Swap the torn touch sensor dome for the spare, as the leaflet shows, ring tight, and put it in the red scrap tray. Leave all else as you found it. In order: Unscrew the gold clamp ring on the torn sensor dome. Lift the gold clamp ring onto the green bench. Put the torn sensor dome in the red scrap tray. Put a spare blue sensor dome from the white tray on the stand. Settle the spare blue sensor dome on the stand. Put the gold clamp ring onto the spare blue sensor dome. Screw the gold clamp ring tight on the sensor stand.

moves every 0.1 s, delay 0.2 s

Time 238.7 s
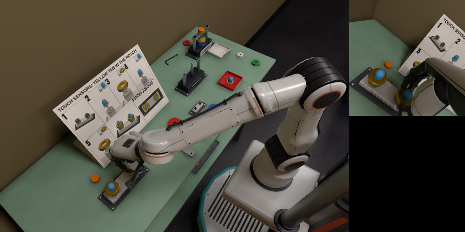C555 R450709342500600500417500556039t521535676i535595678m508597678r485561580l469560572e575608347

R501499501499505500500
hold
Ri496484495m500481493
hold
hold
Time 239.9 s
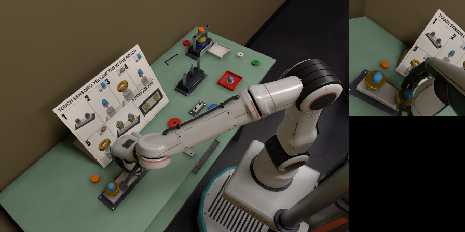C555 R450709342500600499424500565039t521535676i534594678m508597678r485561580l469560572e573609346

R502498500500505500500
R502499501500505500500
R502499501500505500500
hold
hold
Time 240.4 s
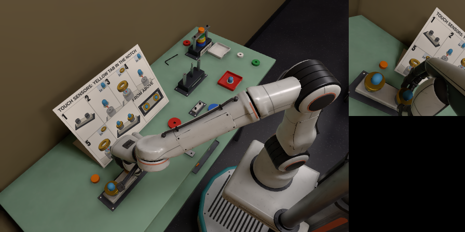C555 R450709342500600499427500568039t520535676i534594678m509597678r485561580l469560572e572609346

R502499501500504500500
R502498501500506500500
R501498501500506500500
R501499501499505499500
Rt512534490
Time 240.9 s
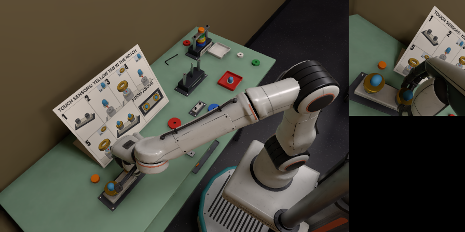C555 R450709342499600500430500571039t519535676i534594678m509597679r485561580l469560572e571609345

R502499501500503500500
hold
hold
R501499500500500500500
hold
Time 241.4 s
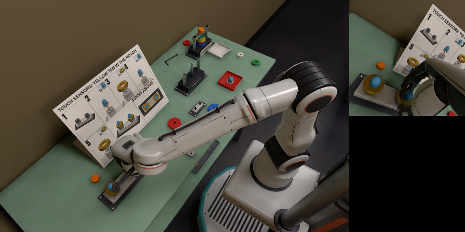C555 R450709342499600499432500573039t519535676i534594678m509597679r485561580l469560572e570609345

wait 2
Rt510529492i497487496m499483494
Rt504512498i499494499m500493498
Rt500499500i500501500m501500500
Ri500501500m500501500
Rt501499500i500502500m500501500
Rt501498500i500502500m500501500r501500500l499500500
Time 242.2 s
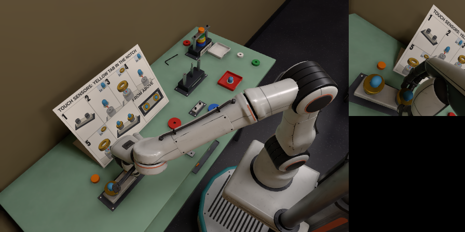C555 R450709342499600499431500573043t519533676i534595678m509599679r485561580l469560572e570609345

Rt501496500i500504500m500504500r501500501l499500501
Rt501491500i499511500m500509499r500500504l499500504
R501499501t501488500i499515500m500513499r500498505l501497507
Rt501486500i500516500m500514499r500497509l503495506
Rt501491500i500510500r500498507l502497505
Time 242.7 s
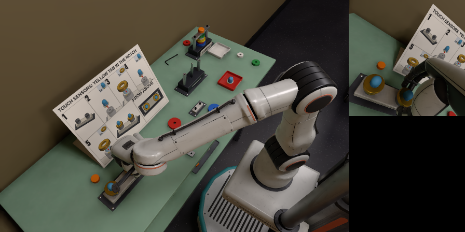C555 R450709341499600499432500573059t520526676i534605678m509607678r486561582l467559575e570609345

Rm500504500r499501505l501499505
Rr499500503l500501504
Rl501500502
Rr500499502l501500501
hold
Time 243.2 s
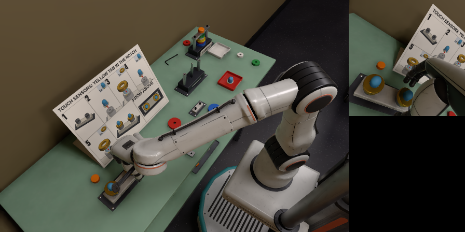C555 R450709342499600499432500573082t521515676i534618678m509618678r485558592l469556584e570609345

Rr500499501
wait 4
R501496501
R502492501
R502488502500499500500
R502485501500498500500
R502480502500496500500
R503476502500495500500
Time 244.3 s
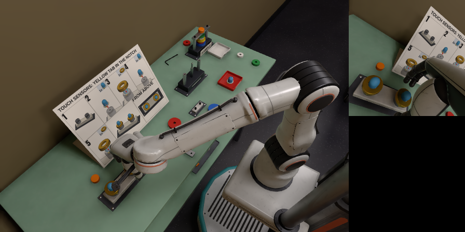C555 R450707342499600499432500573082t521515676i534618678m509619678r486557594l470555584e571609345

R504474503499495500500
R505475503500495500500
R507475503500495500500
R508476504500495499500
R509477505500495499500
